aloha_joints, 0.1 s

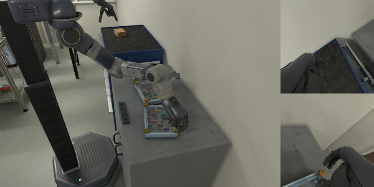R joints -2 43 69 92 -41 -68 -1, 394 -567 75, 0 0 -100, 28 -96 0, 30, tips 15 24 124, 24 70 125, 6 69 125, -10 40 66, -21 39 60. L joints 87 93 -65 122 87 -77 30, 402 291 302, 0 0 -100, -99 12 0, 71, tips 15 12 123, 15 -104 124, 6 -44 74, -10 -41 66, -21 -39 60. Torso joints 691. Base. Camera 17 -979 643, 36 72 -60, 90 -44 0
[1.522, 1.619, -1.140, 2.129, 1.527, -1.345, 0.525, 0.74, 0.015, 0.012, 0.123, 0.015, -0.104, 0.124, 0.006, -0.044, 0.074, -0.010, -0.041, 0.066, -0.021, -0.039, 0.060, -0.033, 0.752, 1.210, 1.610, -0.713, -1.194, -0.012, 0.31, 0.015, 0.024, 0.124, 0.024, 0.070, 0.125, 0.006, 0.069, 0.125, -0.010, 0.040, 0.066, -0.021, 0.039, 0.060, 0.691, 0.000, 0.000, 0.000]

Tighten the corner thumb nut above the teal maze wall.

[1.522, 1.619, -1.140, 2.128, 1.527, -1.345, 0.524, 0.74, 0.015, 0.013, 0.123, 0.015, -0.106, 0.124, 0.006, -0.044, 0.075, -0.010, -0.041, 0.066, -0.021, -0.039, 0.060, -0.143, 0.752, 1.199, 1.647, -0.790, -1.238, 0.091, 0.33, 0.015, 0.023, 0.124, 0.024, 0.071, 0.125, 0.006, 0.070, 0.125, -0.010, 0.040, 0.066, -0.021, 0.039, 0.060, 0.690, 0.000, 0.000, 0.000]
